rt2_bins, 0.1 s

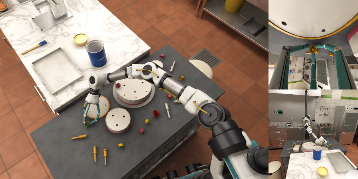R 581 -545 27, 44 56 -71, -46 81 35, 29, tips 0 -21 199, 18 10 199, -19 11 199. Base. Camera 398 22 1258, -12 -50 -86, -96 28 -3

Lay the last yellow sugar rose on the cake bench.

0 128 128 130 128 128 128 210 128 128 128 129 129 128 128 128 128 128 128 128
